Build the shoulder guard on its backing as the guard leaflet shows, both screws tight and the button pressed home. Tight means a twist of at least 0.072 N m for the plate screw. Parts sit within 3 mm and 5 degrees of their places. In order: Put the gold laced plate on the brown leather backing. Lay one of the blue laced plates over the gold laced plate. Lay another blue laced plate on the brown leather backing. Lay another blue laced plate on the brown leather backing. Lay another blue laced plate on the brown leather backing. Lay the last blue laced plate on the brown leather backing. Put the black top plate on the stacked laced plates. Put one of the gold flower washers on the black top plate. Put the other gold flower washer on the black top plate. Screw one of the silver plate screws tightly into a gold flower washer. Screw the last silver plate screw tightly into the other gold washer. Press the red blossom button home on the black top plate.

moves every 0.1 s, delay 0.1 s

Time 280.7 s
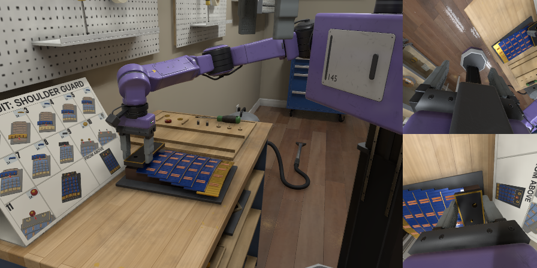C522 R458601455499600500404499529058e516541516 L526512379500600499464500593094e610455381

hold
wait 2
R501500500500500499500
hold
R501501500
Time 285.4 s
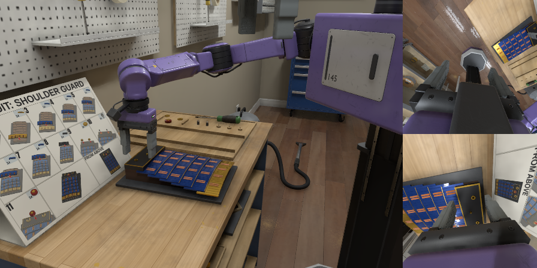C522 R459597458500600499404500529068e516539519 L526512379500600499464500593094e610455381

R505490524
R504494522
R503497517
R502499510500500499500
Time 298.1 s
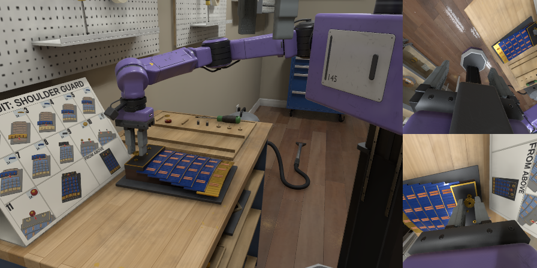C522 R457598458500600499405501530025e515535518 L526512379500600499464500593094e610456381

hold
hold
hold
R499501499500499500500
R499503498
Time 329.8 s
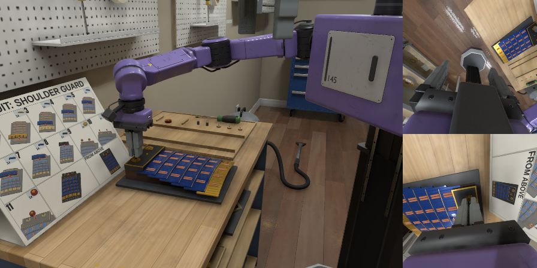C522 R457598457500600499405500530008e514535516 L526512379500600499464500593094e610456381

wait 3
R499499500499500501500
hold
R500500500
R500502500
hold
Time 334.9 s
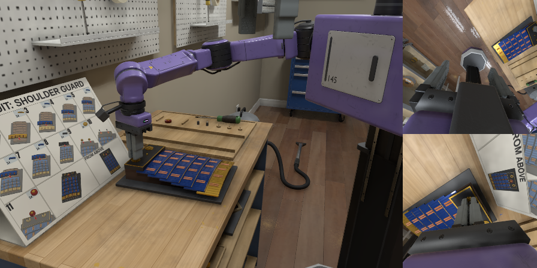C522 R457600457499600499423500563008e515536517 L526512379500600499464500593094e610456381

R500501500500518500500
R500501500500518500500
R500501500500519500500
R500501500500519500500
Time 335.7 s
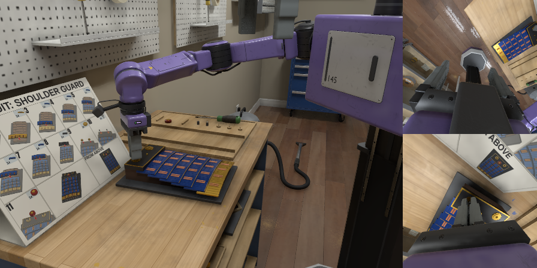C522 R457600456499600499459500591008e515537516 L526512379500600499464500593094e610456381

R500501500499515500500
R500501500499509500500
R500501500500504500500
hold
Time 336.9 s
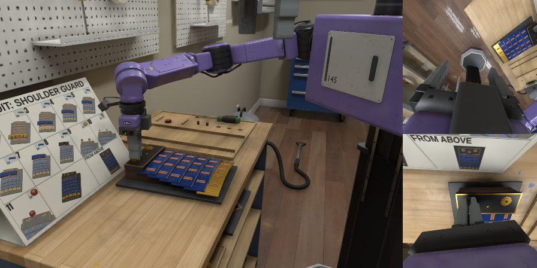C522 R457600456498600500520501598008e515539516 L526512379500600499464500593094e610456381

R500501500500546499500
R500501500500546499500
R500501500500546500500
R500501500500545500500
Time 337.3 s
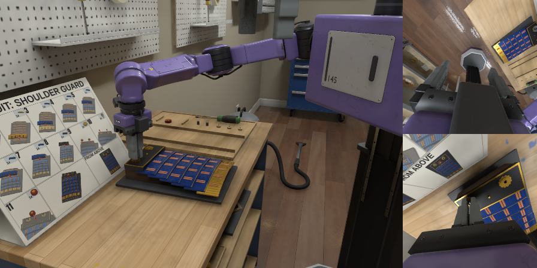C522 R457600456499600500570501572008e516541516 L526512379500600499464500593094e610456381

R500501500500545500500
R500501500500546500500
R500501500500546500500
R500501500500546500500
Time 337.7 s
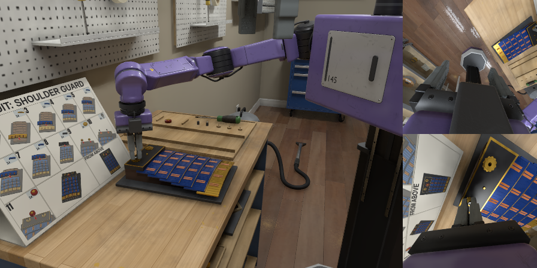C522 R457600456499600501597501524008e516543516 L526512379500600499464500593094e610456381

R500501500499546499500
R500501500499546500500
R500501500499546500500
R500501500500546500500
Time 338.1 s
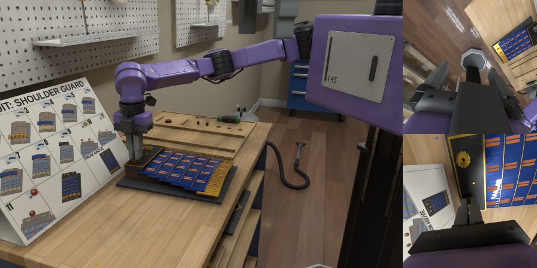C522 R457600456499600501597501474008e517545516 L526512379500600499464500593094e610456381

R500501500500546499500
R500501500500546499500
R500501500500541500500
R500501500499527500500
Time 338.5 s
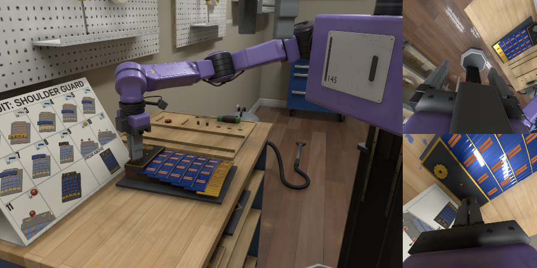C522 R457600456500600501563501422008e517547515 L526512379500600499464500593094e610456381

hold
hold
hold
R500500500500500500507
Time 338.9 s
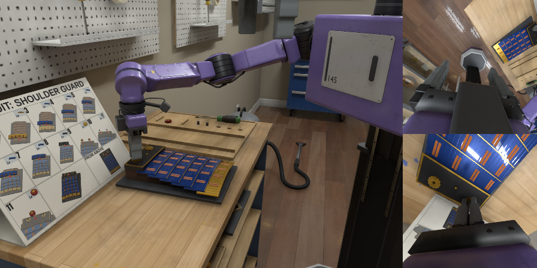C522 R456600456500600500542500409008e517548515 L526512380500600499464500593094e610456381

hold
hold
hold
hold
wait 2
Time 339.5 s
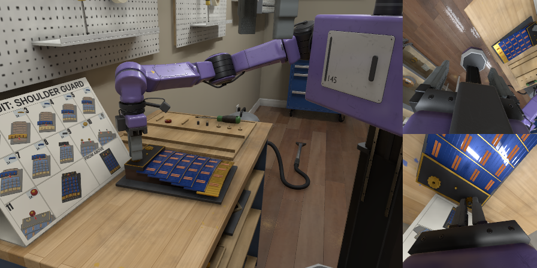C522 R456600456500600500542500409015e518548515 L526512379500600499464500593094e610456381

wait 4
R500500500500494500500
R500500500500482500500
R500500500500470500500
R500500500500464500500
R500500500500463500500
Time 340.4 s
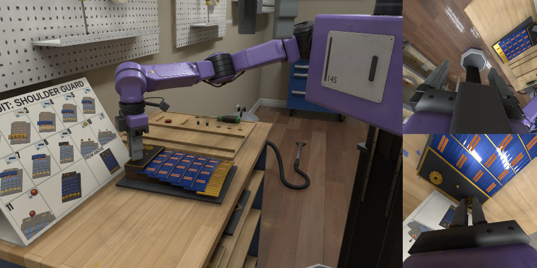C522 R456600456500600500558500418015e517547515 L526512379500600499464500593094e610456381

R500499500500463500500
R500500500500462500500
R500499500500462501500
R500500500500462501500
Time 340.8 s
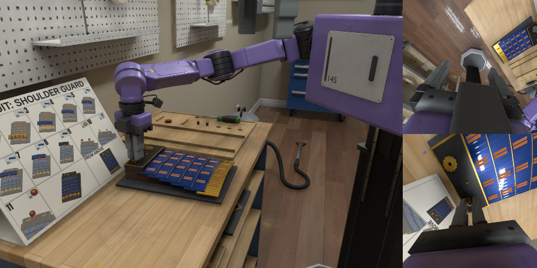C522 R457600456500600500588500453015e517545515 L526512379500600499464500593094e610456381

R501500500500463500500
R500500500501463500500
R500499500500463500500
R500500500500462500500
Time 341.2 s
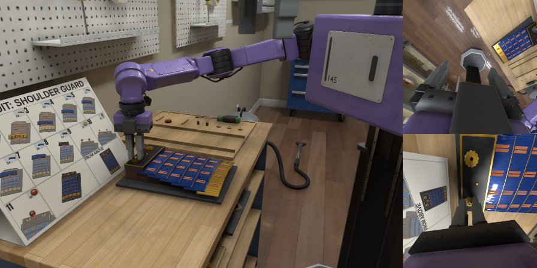C522 R457600456500600500600500498015e516543516 L526512380500600499464500593094e610456381

R500499500500463500500
R500500500500463500500
R500500500500463501500
R500500500500462501500
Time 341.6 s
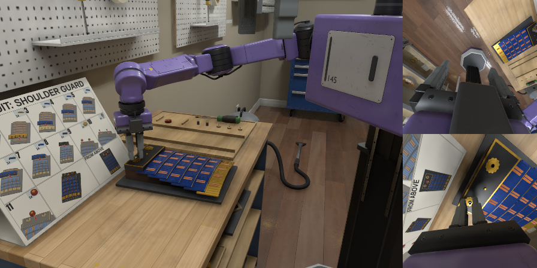C522 R457600456499600500591500543015e516540516 L526512379500600499464500593094e610456381

R500499500500462500500
R500499500500462500500
R501500500500463500500
R501500500500463500500
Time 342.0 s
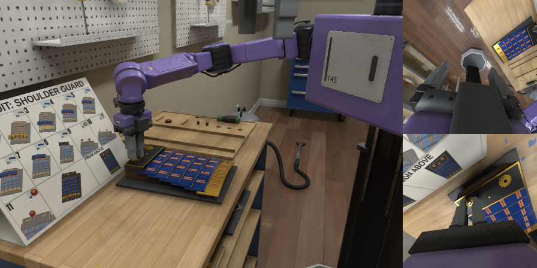C522 R457600456499600500561501579015e515539516 L526512379500600499464500593094e610456381

R501500500500463500500
R500500500500462500500
R500500500500462501500
R499499500500463501500
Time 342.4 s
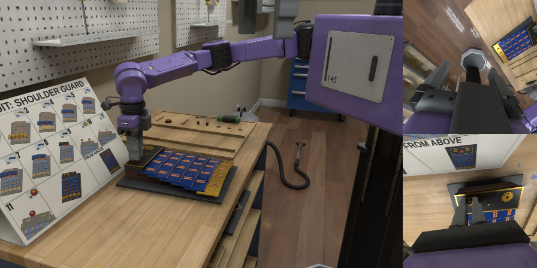C522 R457600456499600499520501598015e515537516 L526512379500600499464500593094e610456381

R500500500500463500500
R500500500501463500500
R500500500500468500500
R499499500500480500500
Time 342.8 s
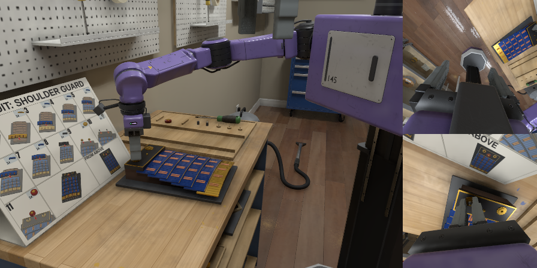C522 R457600456499600499474500596015e515535516 L526512379500600499464500593094e610456381

R500500500500492500500
R500500500
hold
hold
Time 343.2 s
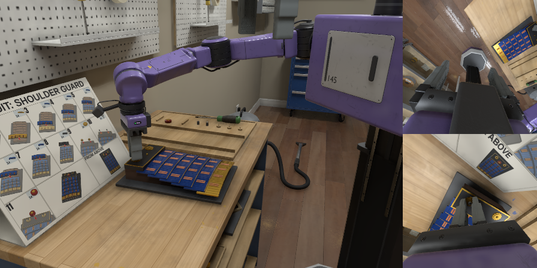C522 R457600456499600499457500590015e514534516 L526512379500600499464500593094e610456381

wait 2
R500500500500500500496
hold
R500500500500500500497
R500500500500500500497
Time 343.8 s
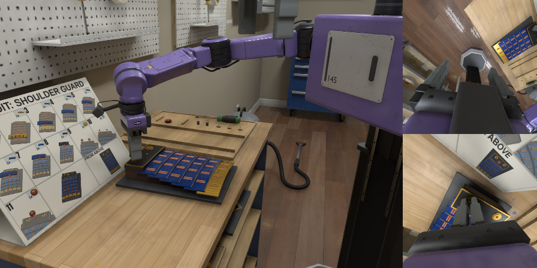C522 R457600456499600499457500590011e514534516 L526512379500600499464500593094e610456381

hold
hold
hold
R500500500500500500497
hold
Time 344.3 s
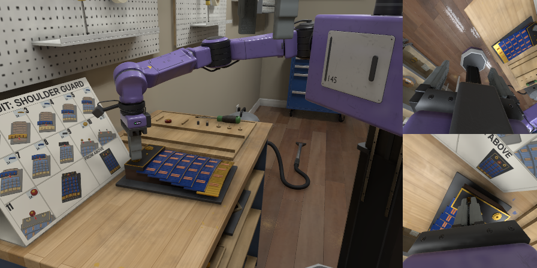C522 R457600456499600499457500590008e514534516 L526512379500600499464500593094e610456381

hold
hold
hold
hold
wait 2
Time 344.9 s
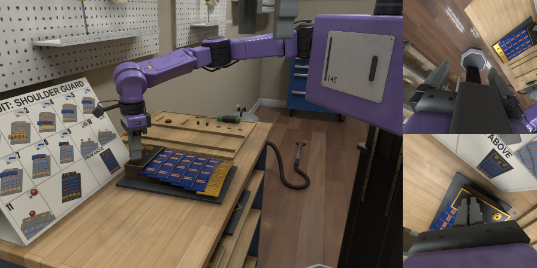C522 R457600456499600499457500590008e514534516 L526512379500600499464500593094e610456381

hold
hold
hold
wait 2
R500500500500507500500
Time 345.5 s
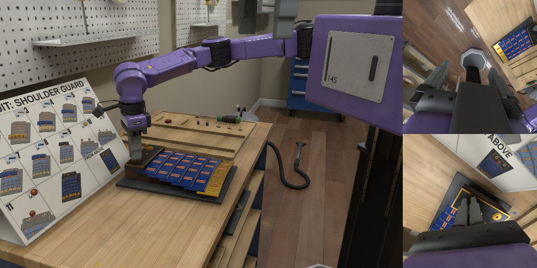C522 R457600456499600499457500590008e514534516 L526512379500600499464500593094e610456381

R500500500500522500500
R500500501500536500500
R500500501500544500500
R500500501500546500500
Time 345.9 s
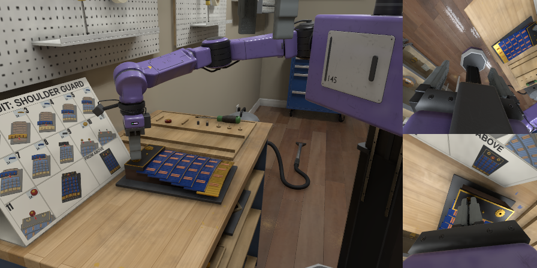C522 R457600456499600499478500597008e515535516 L526512379500600499464500593094e610456381

R500500501500546500500
R500500500500546500500
R500500500500545500500
R500500500500546500500
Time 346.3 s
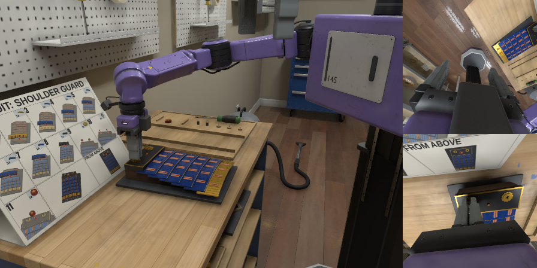C522 R457600456499600500533500594008e515536516 L526512379500600499464500593094e610456381

R500500500499546500500
R500500500499546500500
R500500500499545500500
R500500500500545500500
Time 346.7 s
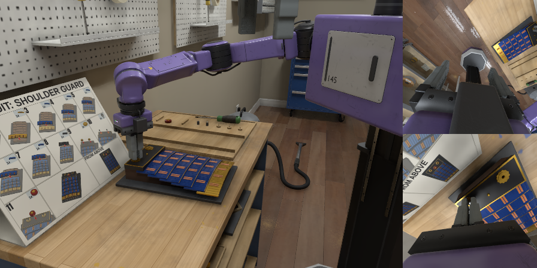C522 R457600456499600500579501561008e515538517 L526512379500600499464500593094e610456381

R500500500500546500500
R500500500500546499500
R500500500500546499500
R500500500500545500500
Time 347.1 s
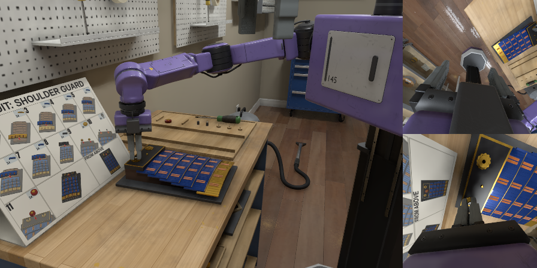C522 R457600456499600500600501510008e515539516 L526512379500600499464500593094e610456381

R500500500500545500500
R500500500500546500500
R500500500499546500500
R500500500499546500500
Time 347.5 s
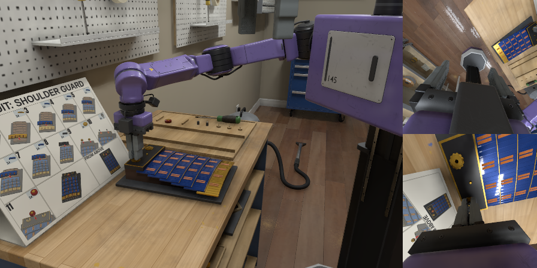C522 R457600456500600501589500455008e516541516 L526512379500600499464500593094e610456381

R500500500499538500500
R500499500500524500500
hold
hold
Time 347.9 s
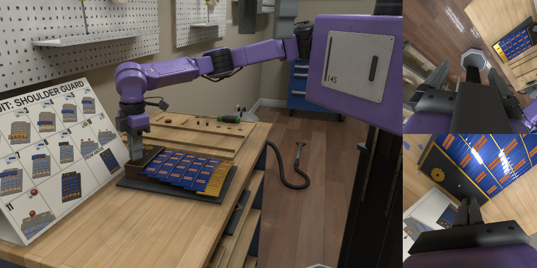C522 R457600456500600500559500419008e516543516 L526512379500600499464500593094e610456381

hold
R500499500500500500507e497486502
hold
hold
